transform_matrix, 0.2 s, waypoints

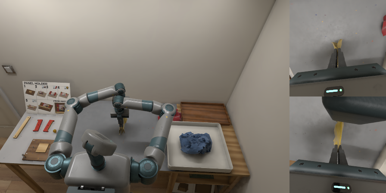R 509 -27 173, 0 0 -100, 5 -100 0, 4. L 637 -17 176, 0 0 -100, 6 -100 0, 4. Base. Camera -354 -232 1349, 71 2 -70, 5 -100 2
right matrix: 0.999 0.053 -0.003 0.509 0.053 -0.999 0.000 -0.027 -0.003 0.000 -1.000 0.173; gripper: 0.004
left matrix: 0.998 0.057 0.004 0.637 0.057 -0.998 0.001 -0.017 0.004 -0.001 -1.000 0.176; gripper: 0.004
base: 0.000 0.000 0.000

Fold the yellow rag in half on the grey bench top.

right matrix: 0.999 0.054 -0.003 0.509 0.054 -0.999 0.000 -0.027 -0.003 0.000 -1.000 0.175; gripper: 0.000
left matrix: 0.998 0.057 -0.002 0.637 0.057 -0.998 -0.004 -0.017 -0.003 0.004 -1.000 0.178; gripper: 0.000
